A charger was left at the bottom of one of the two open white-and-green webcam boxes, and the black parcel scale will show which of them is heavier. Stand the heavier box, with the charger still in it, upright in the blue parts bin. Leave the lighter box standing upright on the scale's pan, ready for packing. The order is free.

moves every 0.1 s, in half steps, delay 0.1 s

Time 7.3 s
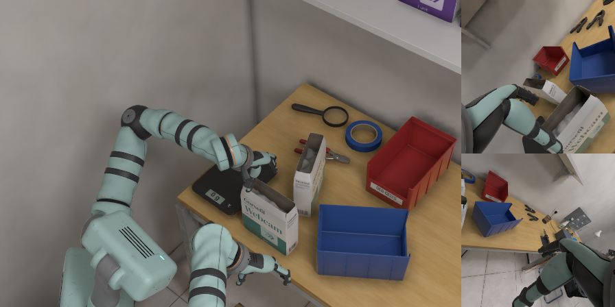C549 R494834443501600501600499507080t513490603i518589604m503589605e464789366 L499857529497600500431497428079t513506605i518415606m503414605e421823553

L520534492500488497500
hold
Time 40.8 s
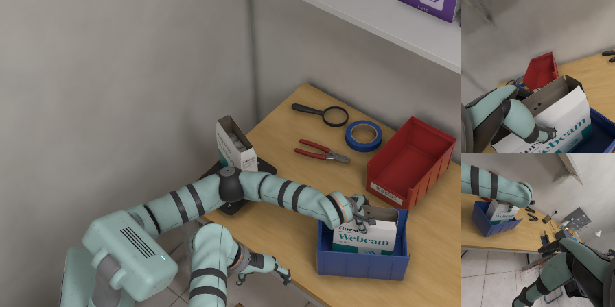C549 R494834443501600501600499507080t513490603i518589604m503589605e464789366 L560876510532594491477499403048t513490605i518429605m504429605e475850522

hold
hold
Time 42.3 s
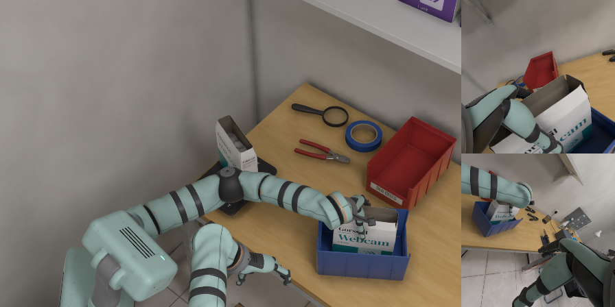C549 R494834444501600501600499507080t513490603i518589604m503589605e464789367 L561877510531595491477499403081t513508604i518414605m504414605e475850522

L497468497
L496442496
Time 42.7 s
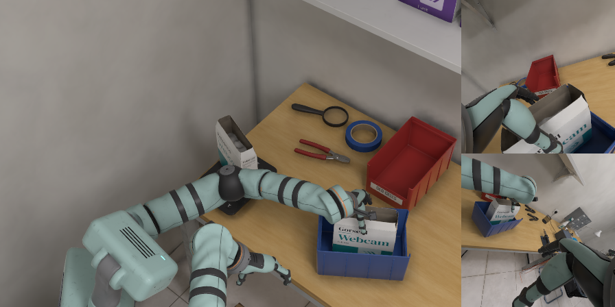C549 R494834444501600501600499507080t513490603i518589604m503589605e464789367 L561866510531595491477499403079t513507604i518415605m504415605e476845521

L475404497e497450494
L453414493
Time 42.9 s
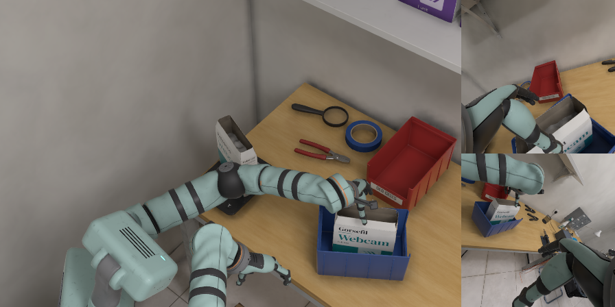C549 R494834443501600501600499507080t513490603i518589604m503589605e464789367 L559855510531595491477499403079t513507604i518415605m504415605e475839520

L442432492
L443452494
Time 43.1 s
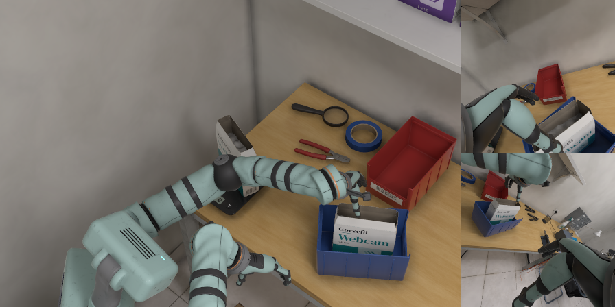C549 R494834444501600501600499507080t513490603i518589604m503589605e464789367 L553848509532594491476499403079t513507604i518415605m504415605e473835523

L465476495e486478514
hold
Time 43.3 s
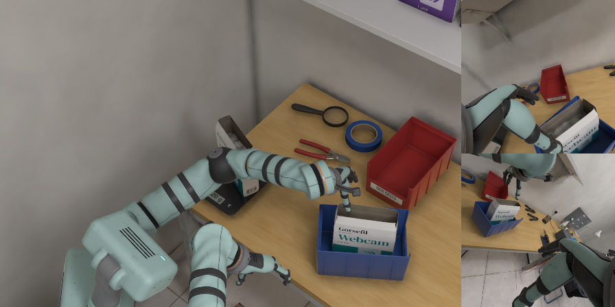C549 R493834444501600501600499507080t513490603i518589604m503589605e464789367 L548845509532594491477499403079t513507604i518415605m504415605e470832526

L496496496
hold
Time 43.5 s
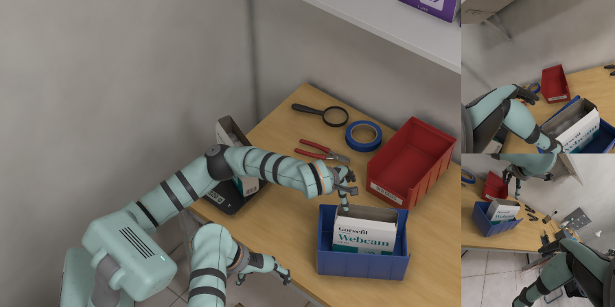C549 R494834444501600501600499507080t513490603i518589604m503589605e464789367 L548845509531595491477499403079t513507604i518415605m504415605e470832526

L496496499
hold
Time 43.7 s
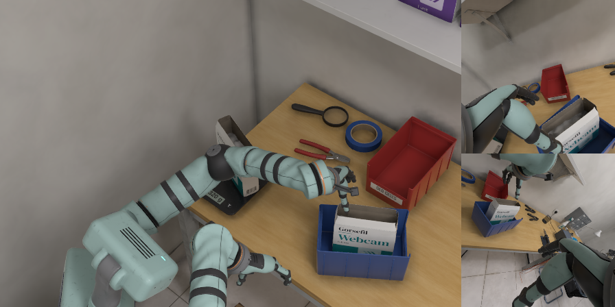C549 R494834444501600501600499507080t513490603i518589604m503589605e464789367 L548845509531595491477499403079t513507604i518415605m504415605e470832526

hold
hold
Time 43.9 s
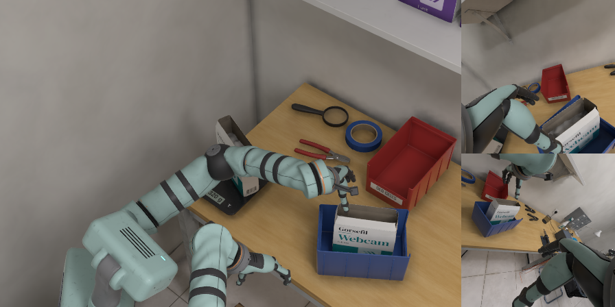C549 R494834444501600501600499507080t513490603i518589604m503589605e464789367 L548845509531595491477499403079t513507604i518415605m504415605e470832526

hold
hold
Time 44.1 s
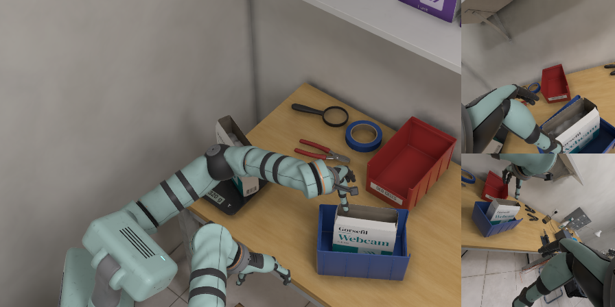C549 R494834444501600501600499507080t513490603i518589604m503589605e464789367 L548845509531595491477499403079t513507604i518415605m504415605e470832526

hold
hold
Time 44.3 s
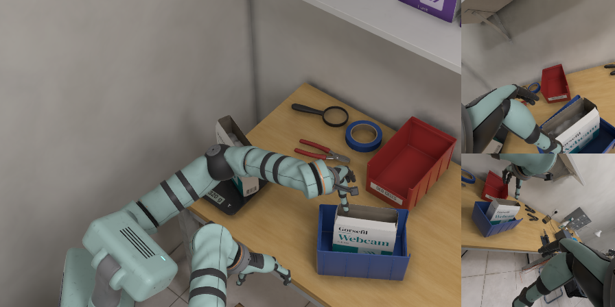C549 R494834444501600501600499507080t513490603i518589604m503589605e464789367 L548845509531595491477499403079t513507604i518415605m504415605e470832526

hold
hold
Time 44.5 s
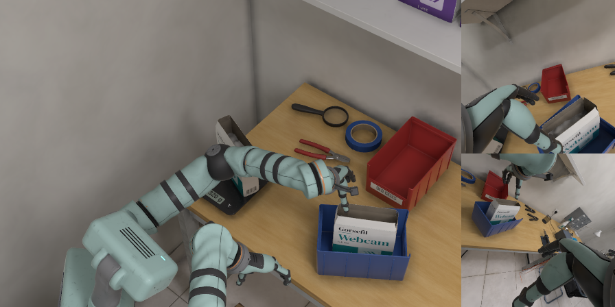C549 R494834444501600501600499507080t513490603i518589604m503589605e464789367 L548845509531595491477499403079t513507604i518415605m504415605e470832526

done
